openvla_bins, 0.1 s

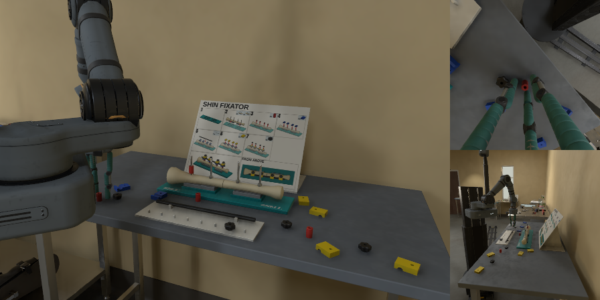R -380 134 1037, -2 97 25, -38 23 -90, 34. Base. Camera 1273, 2 -97 -26

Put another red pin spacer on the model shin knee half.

128 128 128 128 129 128 17 128 128 128
